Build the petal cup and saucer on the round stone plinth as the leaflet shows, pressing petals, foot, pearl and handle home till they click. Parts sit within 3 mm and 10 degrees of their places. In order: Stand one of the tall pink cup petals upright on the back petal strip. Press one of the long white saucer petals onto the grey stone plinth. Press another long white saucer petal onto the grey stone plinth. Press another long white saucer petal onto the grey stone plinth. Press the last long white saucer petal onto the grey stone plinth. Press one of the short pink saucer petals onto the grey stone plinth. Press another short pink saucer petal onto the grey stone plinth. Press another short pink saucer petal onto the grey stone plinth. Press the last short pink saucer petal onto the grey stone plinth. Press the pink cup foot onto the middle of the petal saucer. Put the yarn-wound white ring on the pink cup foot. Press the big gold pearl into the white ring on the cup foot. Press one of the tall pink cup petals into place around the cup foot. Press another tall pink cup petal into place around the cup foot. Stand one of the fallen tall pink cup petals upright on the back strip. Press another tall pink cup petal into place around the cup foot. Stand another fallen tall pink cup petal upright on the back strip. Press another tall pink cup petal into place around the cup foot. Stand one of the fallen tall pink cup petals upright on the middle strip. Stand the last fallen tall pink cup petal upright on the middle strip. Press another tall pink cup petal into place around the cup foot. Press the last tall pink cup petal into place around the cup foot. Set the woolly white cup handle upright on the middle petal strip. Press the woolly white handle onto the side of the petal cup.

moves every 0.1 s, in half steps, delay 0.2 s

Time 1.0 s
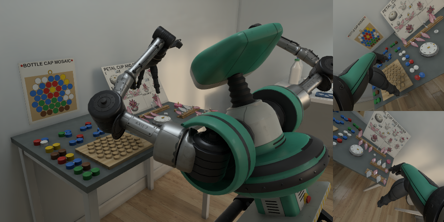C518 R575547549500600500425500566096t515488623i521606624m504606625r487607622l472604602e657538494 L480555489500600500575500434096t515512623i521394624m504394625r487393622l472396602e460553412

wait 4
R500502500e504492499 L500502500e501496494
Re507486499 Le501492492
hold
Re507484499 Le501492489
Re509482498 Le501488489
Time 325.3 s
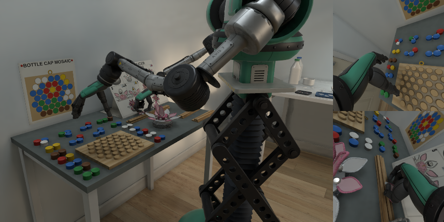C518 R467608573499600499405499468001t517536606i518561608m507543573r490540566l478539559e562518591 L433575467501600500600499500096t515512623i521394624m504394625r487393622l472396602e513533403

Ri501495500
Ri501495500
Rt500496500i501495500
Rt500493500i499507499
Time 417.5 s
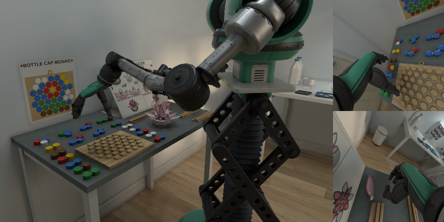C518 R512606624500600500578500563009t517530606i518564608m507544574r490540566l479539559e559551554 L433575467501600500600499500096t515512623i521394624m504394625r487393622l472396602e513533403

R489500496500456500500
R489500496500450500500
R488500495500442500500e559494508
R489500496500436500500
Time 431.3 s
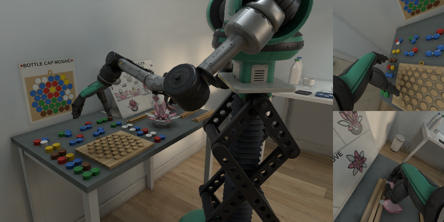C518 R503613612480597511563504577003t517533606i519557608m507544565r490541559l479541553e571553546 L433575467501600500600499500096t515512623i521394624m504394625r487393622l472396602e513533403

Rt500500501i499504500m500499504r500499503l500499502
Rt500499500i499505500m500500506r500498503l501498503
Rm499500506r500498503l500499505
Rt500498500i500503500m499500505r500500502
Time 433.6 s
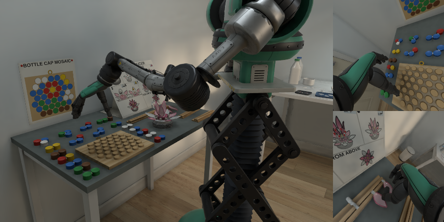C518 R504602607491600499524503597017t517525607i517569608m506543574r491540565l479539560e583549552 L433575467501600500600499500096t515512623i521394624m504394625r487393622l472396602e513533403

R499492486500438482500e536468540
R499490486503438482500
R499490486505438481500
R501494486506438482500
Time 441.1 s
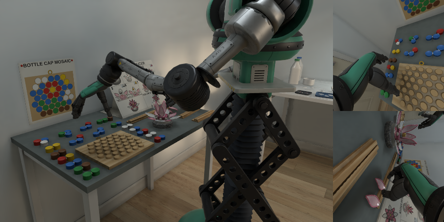C518 R503606594442571540442499418025t515519624i515574625m506543574r491540566l479539560e607533559 L433575467501600500600499500096t515512623i521394624m504394625r487393622l472396602e513533403

R494508505
R494508505
R494508505
R494510505
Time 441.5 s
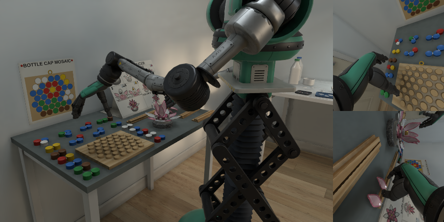C518 R501608595442571540442499418025t515519624i515574625m506543574r491540566l479539560e605535559 L433575467501600500600499500096t515512623i521394624m504394625r487393622l472396602e513533403

R493508504
R493508504
R495508504
R497508503
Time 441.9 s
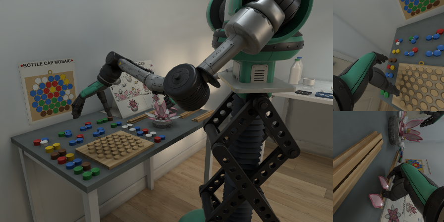C518 R500610596442571540442499418025t515519624i515574625m506543574r491540566l479539560e603536559 L433575467501600500600499500096t515512623i521394624m504394625r487393622l472396602e513533403

R498510501
R500510500
R500510500
R500498500
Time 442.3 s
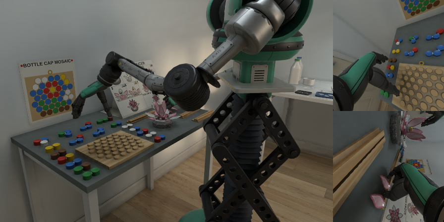C518 R499612597442571540442499418025t514519624i515574625m506543574r491540566l479539560e601537559 L433575467501600500600499500096t515512623i521394624m504394625r487393622l472396602e513533403

Ri500501501
hold
hold
hold
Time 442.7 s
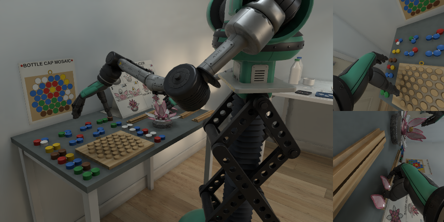C518 R499612597442571540442499418025t515519624i515575625m506543574r491540566l479539560e601537559 L433575467501600500600499500096t515512623i521394624m504394625r487393622l472396602e513533403

hold
R500498500498500501500
hold
hold
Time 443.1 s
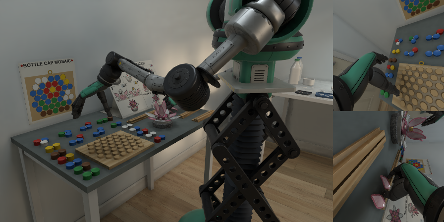C518 R499612597442571540442499418025t515519624i515575626m506543574r491540566l479539560e601537559 L433575467501600500600499500096t515512623i521394624m504394625r487393622l472396602e513533403

hold
R502500499t500505500i500494500
hold
Ri500494499
Rt500504500i500493499
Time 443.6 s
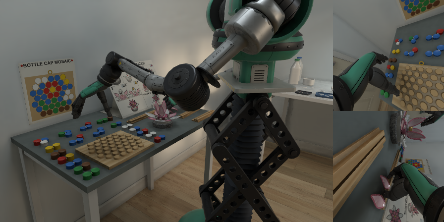C518 R499612596441571540442498418022t515521624i515572626m506543574r491540566l479539560e601537559 L433575467501600500600499500096t515512623i521394624m504394625r487393622l472396602e513533403

Rt500503500i500494500
Rt500503500i500496500
Rt500504500i500496500
Rt500504500
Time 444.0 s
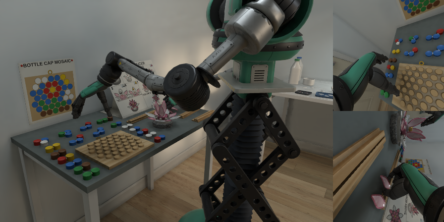C518 R499612596441571540442498418014t515525624i515565625m506543574r491540566l479539560e601537559 L433575467501600500600499500096t515512623i521394624m504394625r487393622l472396602e513533403

Rt500501500m500500499r499500499l500500499
Rm500500498l500500498
Rr500500498
Ri500498499m500500498r500500498
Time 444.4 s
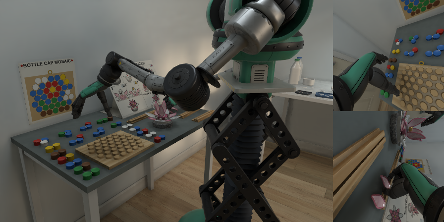C518 R499612596441571540442498418013t515526625i515564626m506543574r490540566l478539559e601537559 L433575467501600500600499500096t515512623i521394624m504394625r487393622l472396602e513533403

Rt501504499i500497499
R500498500
R500494500
R500490500
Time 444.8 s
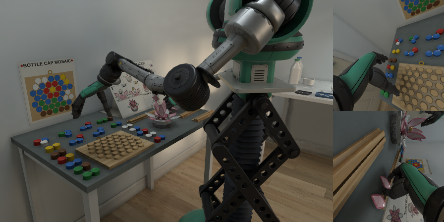C518 R499612596441571540442498418013t515525624i515563625m506543572r490540564l478539558e601537559 L433575467501600500600499500096t515512623i521394624m504394625r487393622l472396602e513533403

R500488500
R500486500
R500484500
R500488500
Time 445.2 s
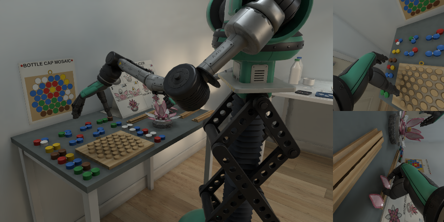C518 R499609596442571540442498418013t515526624i515564625m506543572r490540564l478539558e602536559 L433575467501600500600499500096t515512623i521394624m504394625r487393622l472396602e513533403

R501492502
hold
hold
hold
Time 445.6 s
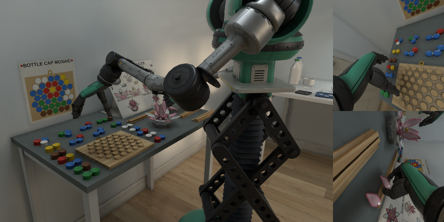C518 R499608597442571540442498418013t515526624i515564625m506543572r490540564l478539558e603536560 L433575467501600500600499500096t515512623i521394624m504394625r487393622l472396602e513533403

R499492498
R502486496
R508478491
R517476486497500497500
